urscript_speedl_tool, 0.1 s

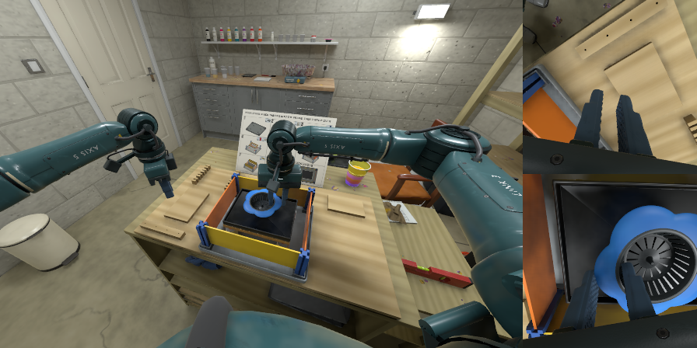R 48 384 361, 0 100 0, -100 0 4, 26. L -276 361 379, 0 100 0, -47 1 88, 16. Base. Head -13 38. Camera 530, 0 62 79, 100 0 0

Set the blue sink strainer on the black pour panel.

speedl(in_tool([0.001, 0.000, 0.030, -0.08, 0.00, 0.00]), a=5) # right
rq_move(255) # right
speedl(in_tool([0.000, 0.000, 0.000, 0.00, 0.00, 0.00]), a=5) # left
rq_move(218) # left
set_base([0.000, 0.000, 0.00])
set_head([0.00, 0.00])
